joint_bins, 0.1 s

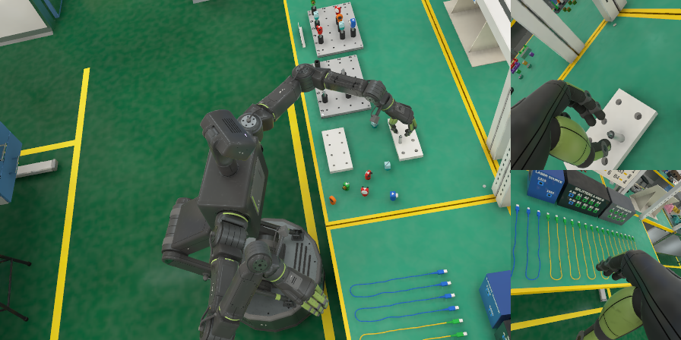R joints 144 81 -87 116 -88 115 -131, 318 -402 331, 0 0 -100, 94 -34 0, 96, tips 15 -12 123, 21 106 124, 4 106 125, -13 107 122, -28 104 102. L joints 82 60 -73 88 73 -65 20, 584 341 91, 0 0 -100, -99 15 0, 25, tips 15 -26 125, 24 -67 126, 6 -67 125, -10 -40 66, -21 -39 59. Torso joints 280. Camera 519 -871 1750, -24 51 -83, 97 15 -19

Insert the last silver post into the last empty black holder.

128 128 128 128 128 128 128 255 128 128 128 128 128 128 128 128 128 128 128 128 128 128 128 125 128 127 129 126 131 129 69 128 128 128 128 128 128 128 128 128 128 128 128 128 128 128 128
